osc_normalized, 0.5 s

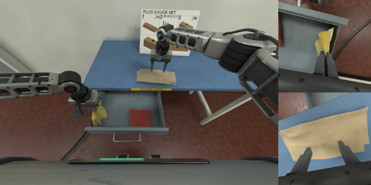R 575 -120 926, 0 0 -100, 11 99 0, 65. L 325 235 874, -1 1 -100, 2 100 1, 3. Base. Head 0 54. Camera 113 0 1320, 58 0 -81, 0 -100 0

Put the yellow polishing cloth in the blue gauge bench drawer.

[0.000, 0.000, 0.000, 0.000, 0.000, 0.000, -0.18, 0.017, -0.163, -0.120, 0.157, -0.012, 0.000, 1.00, 0.000, 0.000, 0.000, 0.000, 0.000]
